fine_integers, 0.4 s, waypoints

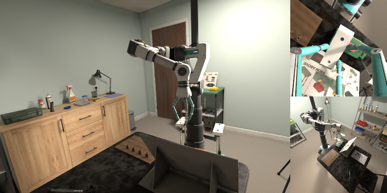R 393 97 959, -1 0 -100, -12 99 0, 53, tips 0 -37 199, 27 15 199, -26 16 199. Camera 1170 476 1307, -74 -64 -22, -64 76 -8
39335,9687,95876,1901,-31238,19,5259,0,-3699,19921,2667,1546,19933,-2582,1578,19888

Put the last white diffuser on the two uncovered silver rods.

39298,9700,94692,1906,-31247,5,3764,0,-2889,19818,2523,1074,19876,-2251,907,19754
